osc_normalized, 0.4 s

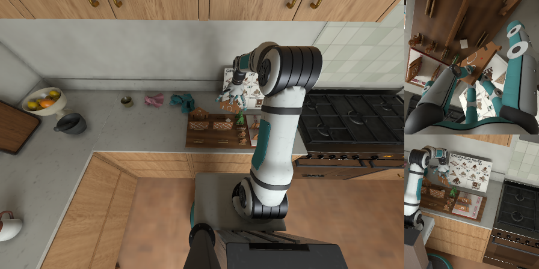R 643 3 212, 1 0 -100, 93 -38 1, 2, tips 0 -8 146, 94 -30 143, 6 8 147, -5 7 147, -93 -30 143. Camera 11 188 850, 51 1 -86, 1 -100 0

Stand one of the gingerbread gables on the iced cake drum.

[-0.178, -0.372, 0.090, 0.003, -0.007, -0.447, 0.86, 0.000, 0.000, 0.000, -0.025, 0.005, 0.010, 0.000, 0.000, 0.000, -0.001, -0.001, -0.008, 0.016, 0.008, 0.004]
